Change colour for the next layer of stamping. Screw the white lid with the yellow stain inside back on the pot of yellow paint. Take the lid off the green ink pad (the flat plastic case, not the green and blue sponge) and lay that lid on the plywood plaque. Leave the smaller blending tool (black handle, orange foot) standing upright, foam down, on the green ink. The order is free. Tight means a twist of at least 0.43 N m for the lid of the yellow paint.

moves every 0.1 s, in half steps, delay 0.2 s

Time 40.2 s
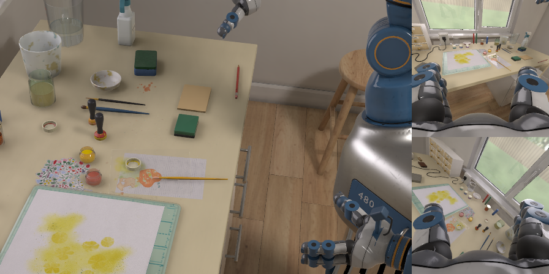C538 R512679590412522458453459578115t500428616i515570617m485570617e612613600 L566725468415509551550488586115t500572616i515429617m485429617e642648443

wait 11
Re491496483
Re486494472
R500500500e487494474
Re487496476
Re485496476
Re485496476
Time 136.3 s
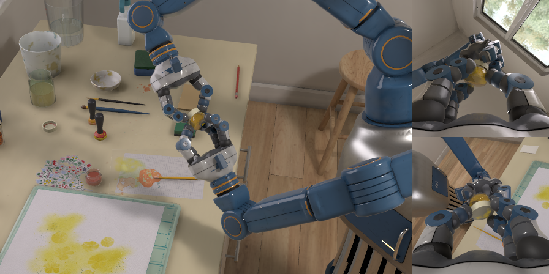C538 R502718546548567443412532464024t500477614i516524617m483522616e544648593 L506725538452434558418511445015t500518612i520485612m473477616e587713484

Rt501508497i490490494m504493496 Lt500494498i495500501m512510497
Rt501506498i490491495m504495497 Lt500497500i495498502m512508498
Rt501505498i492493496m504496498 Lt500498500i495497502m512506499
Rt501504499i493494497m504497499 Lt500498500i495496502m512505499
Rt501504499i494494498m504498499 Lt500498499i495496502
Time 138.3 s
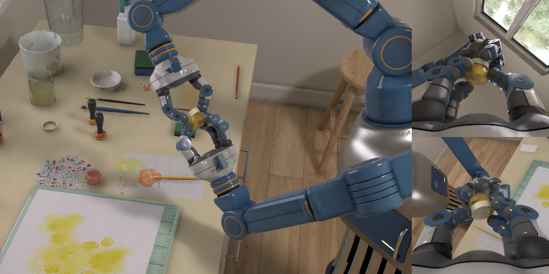C538 R502718546548567443412532464026t500475615i516525617m483523616e544648593 L506725538452433557418511444020t500521615i520482615m475477617e587713484

hold
hold
hold
Ri497495498m502500500
hold
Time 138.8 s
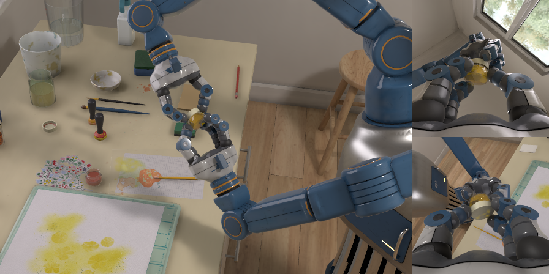C538 R502718546547567443412532464026t500475615i516525617m483523616e544648593 L506725538452433557418511444020t500521615i520482615m475477617e587713484

hold
hold
hold
hold
hold
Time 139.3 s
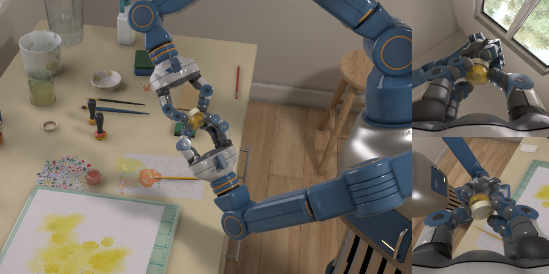C538 R502718546548567443412532464026t500475615i516525617m483523616e544648593 L506725538452433557418511444020t500521615i520482615m475477617e587713484

hold
hold
hold
hold
hold
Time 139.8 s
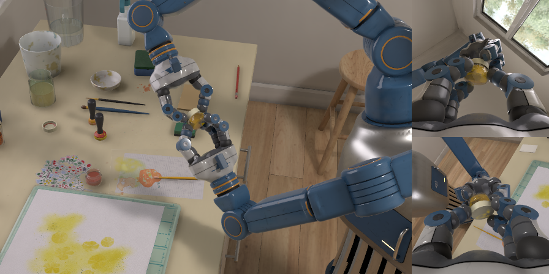C538 R502718546548567443412532464026t500475615i516525617m483523616e544648593 L506725538452433557418511444020t500521615i520482615m475477617e587713484

Ri498494497m501500500
hold
hold
hold
hold
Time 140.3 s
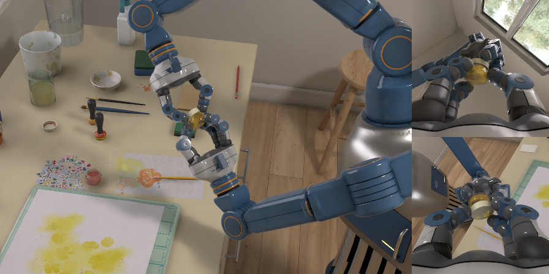C538 R502718546548567443412532464026t500475615i517525617m483523616e544648593 L506725538452433557418511444020t500521615i520482615m475477617e587713484

hold
hold
hold
hold
hold
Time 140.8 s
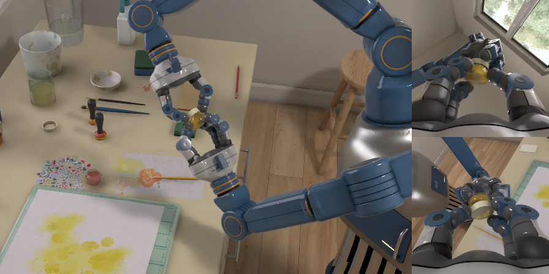C538 R502718546548567443412532464026t500475615i517524617m483523616e544648593 L506725538452433557418511444020t500521615i520482615m475477617e587713484

hold
Rm500501500
hold
hold
hold
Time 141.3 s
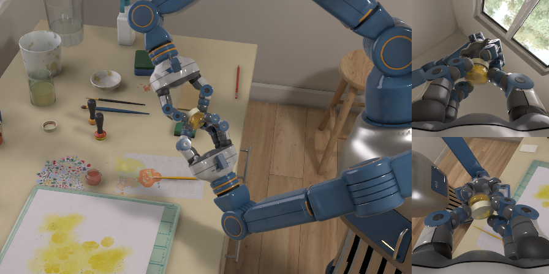C538 R502718546548567443412532464026t500475615i517524617m483523616e544648593 L506725538452433557418511444020t500521615i520482615m475477617e587713484

R504498497500500502500
R503498495503502506500
R505498495505502507500
R505498495506502509500
R505498495506502509500
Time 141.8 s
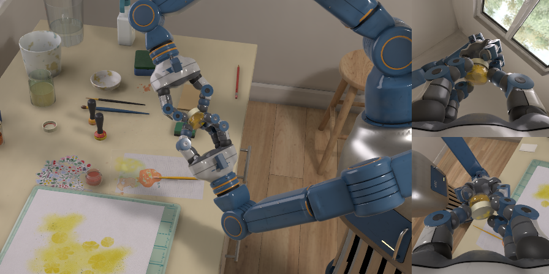C538 R502718546546568444411531466026t500475615i517524617m483523616e545647593 L506725538452433557418511444020t500521615i520481615m475477617e587713484

R505498495506502509500
R505498495505502507500
R503500495503500506500
hold
R504500497500500502500
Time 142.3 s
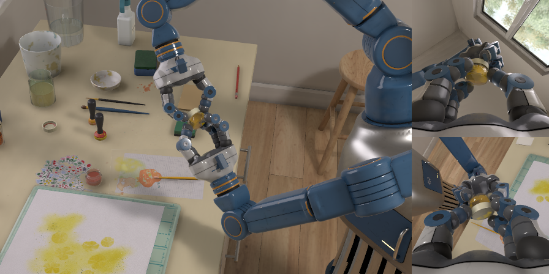C538 R503717545540575447409527469026t500476614i516525617m483524616e549642593 L506725538453433557418511444020t500522615i520481615m475477617e587713484

Ri499495498m502498500
hold
hold
hold
R503500495
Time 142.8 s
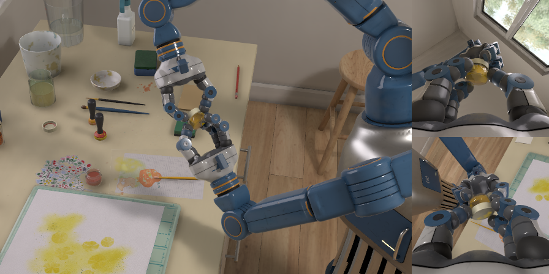C538 R503717545538576448408525470026t500476614i516525617m483524616e549641592 L506725538453433557418511444020t500522615i520481615m475477617e587713484

hold
hold
hold
hold
hold
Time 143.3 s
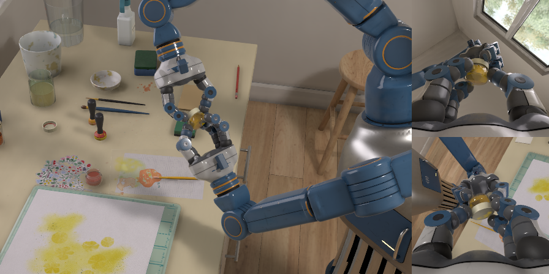C538 R503717545538576448408525470026t500476614i516525617m483523617e549641592 L506725538453433557418511444020t500522615i520481615m475477617e587713484

Ri500495498m500498499
hold
hold
hold
Lm510503500
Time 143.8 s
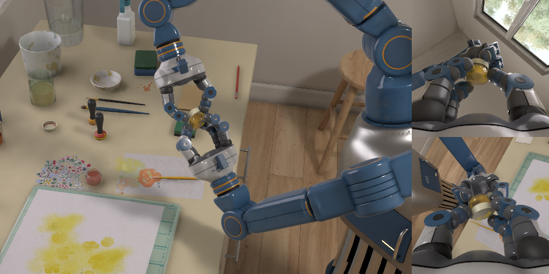C538 R503717545538576448408525470026t500476614i516525617m483523616e549641592 L506725538453433557418511444020t500522615i520481615m475477617e587713484

Lt500499500
Li495498501m510502500
hold
Lt500499500
hold
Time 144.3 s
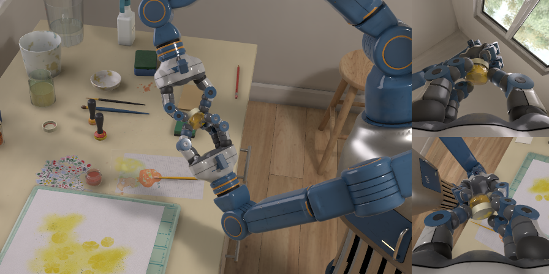C538 R503717545538576448408525470026t500476614i516525617m483523616e549641592 L506725538453433557418511444021t500522615i520481615m475477617e587713484

Li496498501
Lm509502500
hold
Li496498501
hold
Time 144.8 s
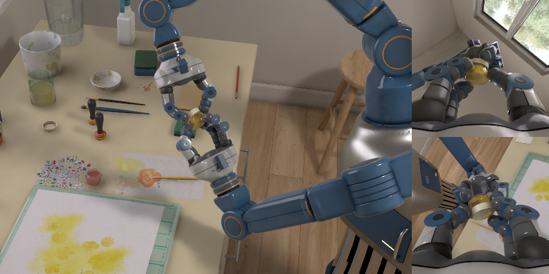C538 R503717545538576448408525470026t500476614i516525617m483523616e549641592 L506725538453433557418511444021t500522615i520481616m475476617e587713484

hold
hold
hold
hold
hold
